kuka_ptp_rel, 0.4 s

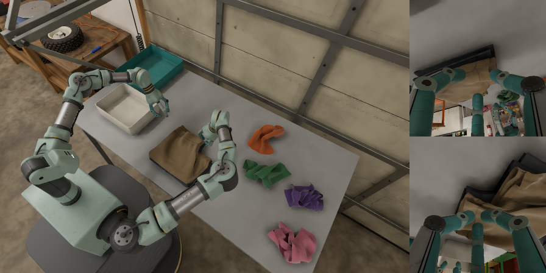R joints 98 27 -104 70 -89 82 25, 610 -118 949, 0 33 -95, -98 18 6, 11, tips 0 -14 146, 12 7 145, -12 7 145. L joints 107 31 -127 68 -53 71 4, 610 164 965, -1 -50 -87, 99 13 -8, 41, tips 0 29 147, 25 -14 147, -25 -14 147. Torso joints 346. Base. Camera 66 -499 1959, 46 33 -83, 58 -82 0

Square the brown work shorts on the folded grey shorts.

R: PTP_REL {A1 0.01, A2 -12.11, A3 -6.28, A4 -6.55, A5 -4.82, A6 3.21, A7 4.81}
R: GRIP(7.5)
R: SET_thumb({thumb_x 0.0, thumb_y 0.4, thumb_z -0.7})
R: SET_index({index_x -0.5, index_y 0.2, index_z -0.4})
R: SET_middle({middle_x 0.8, middle_y -0.8, middle_z -0.7})
L: PTP_REL {A1 -0.11, A2 0.30, A3 1.15, A4 0.05, A5 -1.30, A6 0.76, A7 0.53}
L: GRIP(41.5)
SET_torso({t1 -3.3})
